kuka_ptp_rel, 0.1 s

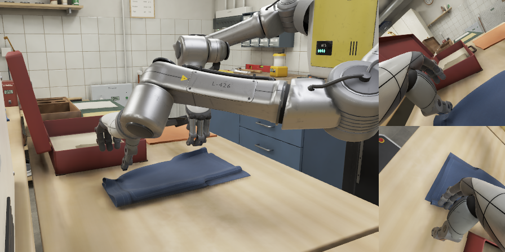R joints 55 49 -65 127 68 -83 -4, 498 -134 62, 3 -45 -89, 4 89 -44, 51, tips 13 17 134, 25 85 135, 7 85 135, -11 85 131. L joints 53 26 -41 70 101 -51 -51, 732 -18 64, 4 -46 -89, -22 86 -46, 52, tips 13 -17 134, 25 -85 135, 6 -85 136, -12 -85 131. Torso joints 713. Base. Camera 867 747 311, -36 -90 -23, -93 37 -1

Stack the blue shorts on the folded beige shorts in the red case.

R: PTP_REL {A1 -0.55, A2 1.13, A3 1.40, A4 0.85, A5 -0.07, A6 1.02, A7 1.42}
R: GRIP(70.9)
R: SET_thumb({thumb_x -0.6, thumb_y -3.4, thumb_z 0.0})
R: SET_index({index_x 0.0, index_y 3.9, index_z 0.0})
R: SET_middle({middle_x 0.0, middle_y 3.5, middle_z 0.0})
R: SET_ring({ring_x 0.0, ring_y 3.8, ring_z 0.0})
L: PTP_REL {A1 0.53, A2 2.22, A3 -2.27, A4 3.40, A5 -1.89, A6 1.86, A7 5.81}
L: GRIP(70.7)
L: SET_thumb({thumb_x -0.5, thumb_y 3.8, thumb_z 0.0})
L: SET_index({index_x 0.0, index_y -3.8, index_z 0.0})
L: SET_middle({middle_x 0.0, middle_y -3.5, middle_z 0.0})
L: SET_ring({ring_x 0.0, ring_y -3.8, ring_z 0.0})
